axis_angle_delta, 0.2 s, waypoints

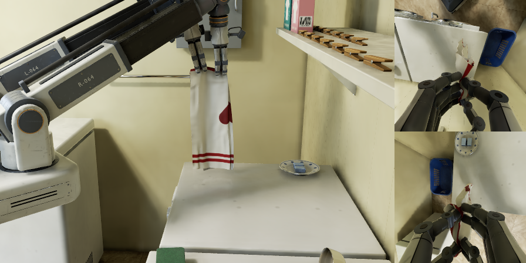R 675 -238 368, 14 9 -99, -60 -78 -16, 0, tips 0 -7 143, 12 8 145, -12 8 145. L 623 -199 377, 15 -22 -97, 63 77 -8, 0, tips 0 10 143, 12 -5 145, -12 -5 145. Camera -296 -1256 575, 62 73 -28, 76 -65 -1

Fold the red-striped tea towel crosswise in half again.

right position: -0.1 0.2 0.2; rotation: 0.46 -0.88 0.08 0.4; thumb: 0.0 0.2 -0.1; index: 0.0 -0.3 -0.1; middle: 0.0 -0.1 0.0
left position: -0.1 0.2 -0.2; rotation: 0.60 0.80 0.04 0.7; gripper: 0.1; thumb: 0.0 -0.2 -0.1; index: 0.0 0.2 -0.1; middle: 0.0 0.2 -0.1
